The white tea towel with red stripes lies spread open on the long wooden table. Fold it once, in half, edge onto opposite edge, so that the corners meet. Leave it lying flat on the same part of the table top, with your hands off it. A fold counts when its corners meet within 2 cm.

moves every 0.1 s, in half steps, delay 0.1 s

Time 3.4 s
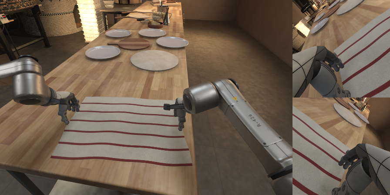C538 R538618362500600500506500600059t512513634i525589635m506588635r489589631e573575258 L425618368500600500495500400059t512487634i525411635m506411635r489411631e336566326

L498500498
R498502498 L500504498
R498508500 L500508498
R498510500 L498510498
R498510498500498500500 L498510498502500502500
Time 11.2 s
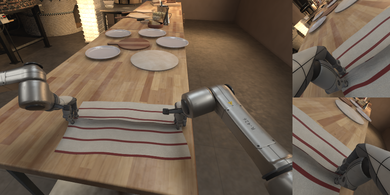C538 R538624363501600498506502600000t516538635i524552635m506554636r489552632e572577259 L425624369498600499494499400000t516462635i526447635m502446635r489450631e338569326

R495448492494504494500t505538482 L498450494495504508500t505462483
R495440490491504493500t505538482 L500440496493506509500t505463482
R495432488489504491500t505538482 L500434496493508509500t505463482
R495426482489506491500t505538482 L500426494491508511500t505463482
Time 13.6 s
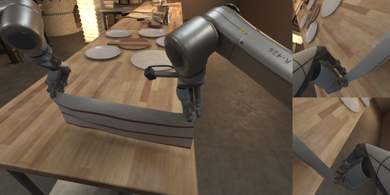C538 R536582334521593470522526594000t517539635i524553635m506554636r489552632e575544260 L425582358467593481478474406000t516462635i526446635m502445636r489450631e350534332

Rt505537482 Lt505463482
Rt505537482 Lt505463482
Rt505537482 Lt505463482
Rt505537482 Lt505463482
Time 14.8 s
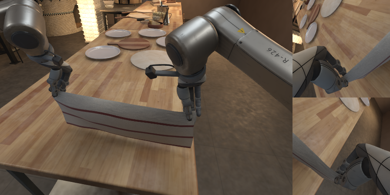C538 R537583336520593469523526594000t517539635i524553635m506554636r489552632e575544261 L426582361468593481478474406000t516462635i526446635m502445636r489450631e350535332

R509520537502500506500t505537482 L505522538500498494500t505463482
R509528537502500506500t505537482 L505528540500498494500t505463482
R509534539502502506500t505537482 L505534542499498492500t505463482
R511542543503502508500t505537482 L505544546499498492500t505463482
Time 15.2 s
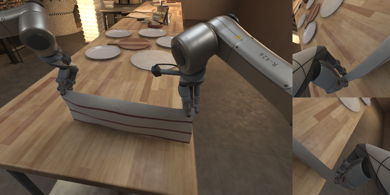C538 R539588345516594470522527594000t517539635i524553635m506554636r489552632e573547265 L428588370473594480478473406000t516462635i526446635m502445636r489450631e352538333

R511548547503502508500t505537482 L505550548499498490500t505463482
R513552549505502508500t505537482 L507554550499498490500t505463483
R511556549505502510500t505537482 L508556552499498490500t505463483
R511558549505504510500t505537482 L508558552499498490500t505463483
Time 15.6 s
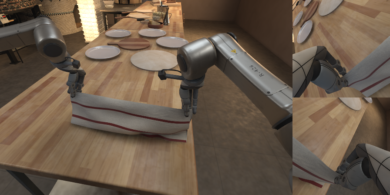C538 R542599356509595471522527594000t517539635i524553635m506554636r489552632e571554269 L430599381479595477478473406000t516462635i526446635m502445636r489450631e354545333

R511556549505504508500t505537482 L507558550501498490500t505463482
R511554547505502508500t505537482 L505554548501496490500t505463482
R511550543503502508500t505537482 L507550546499498490500t505463483
R511544541503502508500t505537482 L507544544499498490500t505463483
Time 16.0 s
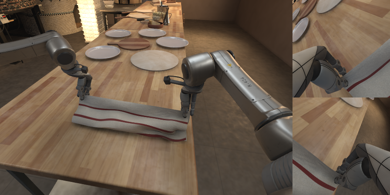C538 R544611367502596472522527594000t517539635i524553635m506554636r489552632e567561274 L433611392486596476478473406000t516462635i526446635m502445636r489450631e359553334

R509538539504502506500t505537482 L505538540501498492500t505463483
R507530536504502504500t505537482 L505532536501498492500t505463482
R506522532504502504500t505537482 L504524534502498494500t505463482
R506516530502502504500t505537482 L504518530502498494500t505463482
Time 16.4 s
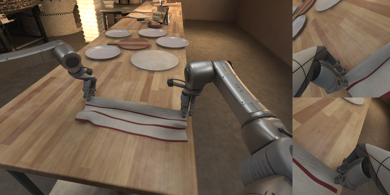C538 R546620376497596473523527594000t517539635i524553635m506554636r489552632e562565279 L435619401491596475478473406000t516462635i526446635m502445636r489450631e365558334

R506512524502500504500t505537482 L504512524t505463483
R501506512t505537482 L499506512t505463483
Rt505537482 L498500502t505463483
Rt505537482 Lt505463483
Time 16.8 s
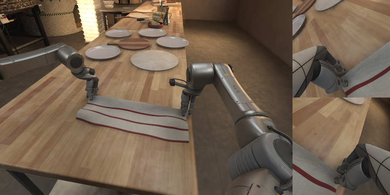C538 R547622380494596474522527594000t517539635i524553635m506554636r489552632e558567283 L436622406494597475478474406000t516462635i526446635m502445636r489450631e370560334

Rt505537482 Lt505463483
Rt505537482 Lt505463483
Rt505537482 Lt505463483
Rt505537482 Lt505463483
Rt505537482 Lt505463483
Rt505537482 Lt505463483
R498496502502500500500t505537482 L498498502t505463483
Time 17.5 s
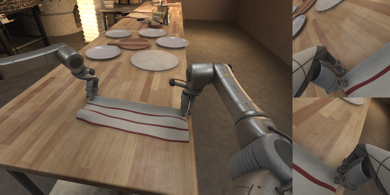C538 R547622380494597474522526594000t517539635i524553635m506554636r489552632e558567283 L436622406494597475478474406000t516462635i526446635m502445636r489450631e369560334

R499496514506500498500t505537482 L499498516506500498500t505463483
R500496526512502497500t505537482 L500496532512502495500t505463483
R499496538518502497500t505537482 L499496546518502495500t505463483
R497496544520502495500t505537482e479512516 L499498550520500495500t505463483
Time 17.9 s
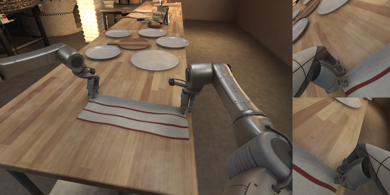C538 R548622385495598480523520595000t517539635i524553635m506554636r489552632e557567284 L437622411495598481477480405000t516462635i526446635m502445636r489450631e371560334

R499496536518500495500t505537482e481514515 L499498542516500495500t505463483
R500496524514500497500t505538482 L498498528512500497500t505463483
R499496510t505538482 L499498512t505463483
Rt505538482 L498498500t505463483
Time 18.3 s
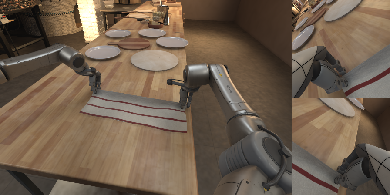C538 R548622393498600491524509597000t517539635i524553635m506554636r489552632e555569286 L437622420498600490476490403000t516462635i526446635m502445636r489450631e375561334

Rt505538482 Lt505463483
Rt505538482 Lt505463483
Rt505538482 Lt505463483
Rt505538482 Lt505463483
Rt505538482 L498498494t505463483
Rt505538482 Lt505463483
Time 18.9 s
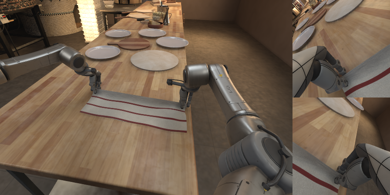C538 R548622393498600492524509597000t517539635i524553635m506554636r489552632e555569286 L437622420498600491476491403000t516462635i526446635m502445636r489450631e375561334

Rt505538482 Lt505463483
Rt505538482 Lt505463483
Rt505538482 Lt505463483
Rt505537482 Lt505463483
Rt503527489i497489495m500497497r500507501 Lt503473488i496510495m504505496r500491502
Rt498499498i501513501m500512500r500519502 Lt499500498i500486502m504486501r500477504
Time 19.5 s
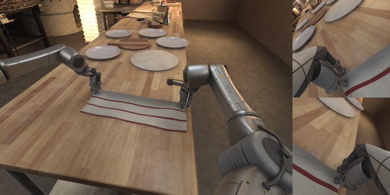C538 R548622393498600492524509597000t517539635i524553635m506554636r489552632e555569286 L437622420498600491476491403000t516462635i526446635m502445636r489450631e375561334

Rt496475500i502535501m500532501r500536501 Lt496525500i500470501m503467500r499466502
Rt495468500i501536500m500536500r500529499 Lt495533500i501464499m501468500r500470499
Rt495471500i499526499m500526499r500516498 Lt495528500i499474498m501479499r500481498
Rt498488499i499511498r500510498 Lt498511499m501490499r501490498
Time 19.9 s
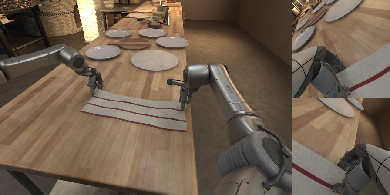C538 R548622393498600492524509597055t513516635i526587637m507588637r489586633e555569286 L437622420498600491476491403055t513485635i526414636m506414636r488415633e375561334

Ri500503499m500502499 Lr500494499
Lr500497499
hold
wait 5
R498490506 L498490504
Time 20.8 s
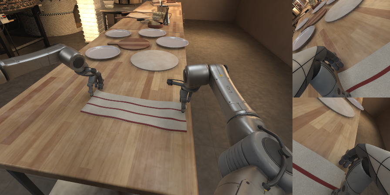C538 R548622393498600492524509597067t512509634i525592635m507593635r489593631e555569286 L437622420498600491476491403067t512491634i525408635m507407635r489407632e375561334

R501478514 L501478512502502498500
R503462518502500500500 L503462516504502498500
R505448516504500498500 L499448516504500500500
R509430507504500498500 L493430511504500500500
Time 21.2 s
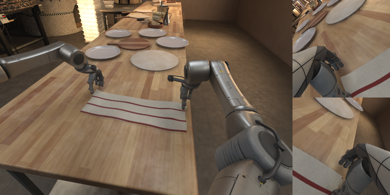C538 R549618396498600492524508597067t512509634i525592635m507593635r489593631e553567288 L438618423499600492475492403067t512491634i525408635m507407635r489407632e377559334

R512416497504500498500 L486416501506500500500
R515408481506500500500 L471410490506500500500
R520406465506500500500 L458408479506500498500e444470502
R527416452504500500500 L450416469504500498500e432478499
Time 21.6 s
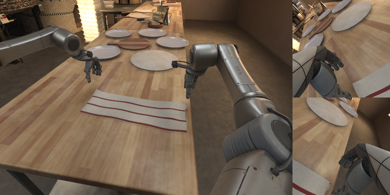C538 R552601396499600495524505597067t512509634i525592635m507593635r489593631e556559287 L435602425499600496475495403067t512491634i525408635m507407635r489407632e372550335

R528430446504500500500 L445430466504500498500
R528448446 L448448468
R525460452502500500500 L450462469502500500500
R521472460502500500500 L458474475
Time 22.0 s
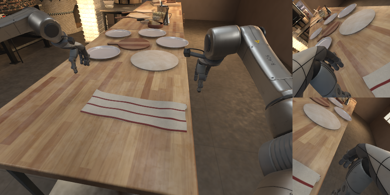C538 R558586385500600499524501597067t512509634i525592635m507593635r489593631e566553277 L424586418500600500475500403067t512491634i525408635m507407635r489407632e355545334

R516482467 L466482478
R509488479 L481490485
L492496495500500500500
R498498498500500500500
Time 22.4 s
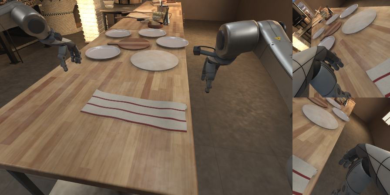C538 R562582379500600500524500597067t512509634i525592635m507593635r489593631e570551270 L418582414500600500476500403067t512491634i525408635m507407635r489407632e346543332

hold
Ri500501500m500501500r500501500 Lr500499500
R488500499t499496500i500504500m500504500r500504500 L502502494t499504500i500496500m500496500r500496500
R476504500t499493500i500508500m500508500r500508500 L505506492t499507500i500492500m500493500r500492500
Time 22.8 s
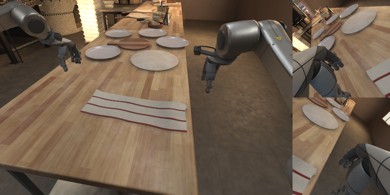C538 R563582379500600500524500597067t512509634i525592635m507593635r489593631e570551270 L418582414500600500475500403067t512491634i525408635m507407635r489407632e346543332

R466510502t498490500i500510500m500510500r500510500 L511512489t498510500i500490500m500490500r500490500
R460512503t498489500i500511500m500511500r500511500 L515516489t498511500i500490500m500489500r500489500
R454514503t499491499i500508500m500509500r500509500 L517520487t499509500i500491500m500491500r500491500
R446516506i500505500r500505500 L519522485
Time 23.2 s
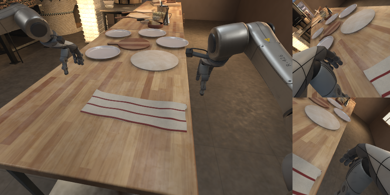C538 R556584379500600500524500597089t510499634i525604635m507603635r489604631e569553272 L420585413500600500476500403088t510501634i525397635m507397635r489396632e347544332

R436520506t500498500e482520523 L523528482
R430524507e478524528 L525532482e514524503
R422532507 L527538480
R418536508502500498500 L529544480500500498500
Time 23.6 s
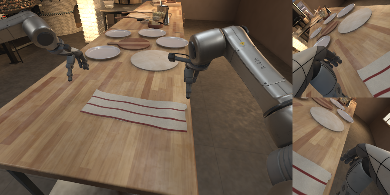C538 R543589381500600500524500597099t509493634i525609635m507609635r489609631e566556276 L426591410500600501475501403098t509506634i525391635m507392635r489391632e349547332

R414538510 L529546480
R412542510 L529548480
R414548508 L525552482502500500500
R420550508 L521552484
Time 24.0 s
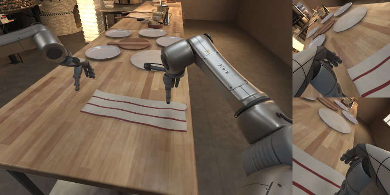C538 R525598384501600501524499597099t509494634i525609635m507609635r489609631e561560282 L432602406501600500475501403098t509506634i525391635m507392635r489391632e352553333

R430550507e462536531 L519548485
R438550506e464536527 L515546487
R448550504e467536520 L511542489
R458544503502500500500 L508536493
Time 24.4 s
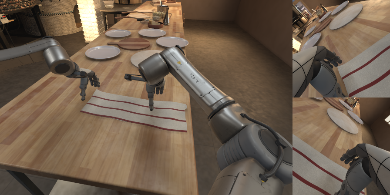C538 R510610386501600501524499597099t509494634i525609635m507609635r489609631e553567288 L437613403500600501475501403098t509506634i525391635m507392635r489391632e355558333

R468540502 L504530494
R476536500 L504526494
R484532499 L504522496
R488528499 L502518496
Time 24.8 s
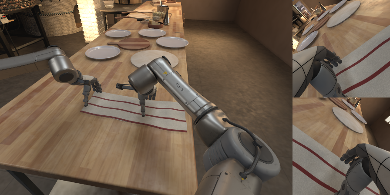C538 R503620387501600501524498597099t509494634i525609635m507609635r489609631e549572291 L438621402501600501475501403098t509506634i525391635m507392635r489391632e356562333

R494516498 L500510496
hold
hold
hold
R498498498
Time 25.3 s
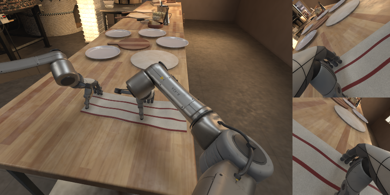C538 R501624387501600502524498597099t509494634i525609635m507609635r489609631e548574291 L439624402501600501475501403098t509506634i525391635m507392635r489391632e356563332

hold
L500498498
hold
L500496498
hold
L500498498
hold
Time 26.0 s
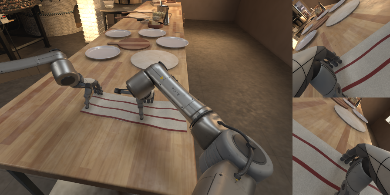C538 R501624387501600501524498597099t509494634i525609635m507609635r489609631e548574291 L439623402501600501475501403098t509506634i525391635m507392635r489391632e357563332

hold
R500500498 L498502498
R500504498 L498506498
R498506498 L498508498
R498504498 L500506498
